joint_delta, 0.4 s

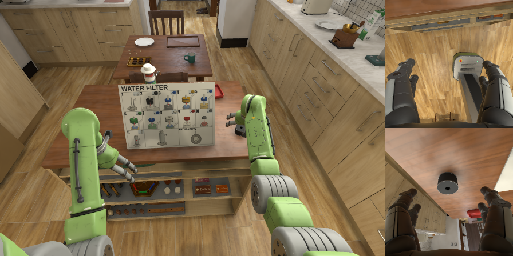R joints -3 35 14 54 149 87 75, 757 -187 81, 49 -6 -87, 13 99 0, 125, tips 18 -71 147, 18 70 147, -18 70 147, -18 -70 147. L joints 18 -37 96 58 69 -158 140, 414 308 149, 0 0 -100, 0 -100 0, 126, tips 18 74 147, 18 -74 147, -18 -74 147, -18 74 147. Torso joints 780. Base. Head 4 48. Camera 110 7 746, 67 5 -74, 8 -100 0

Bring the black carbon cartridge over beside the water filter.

R502544441437536399543468t500515500i500480500m500481500r500520500 L500499501501500500500500
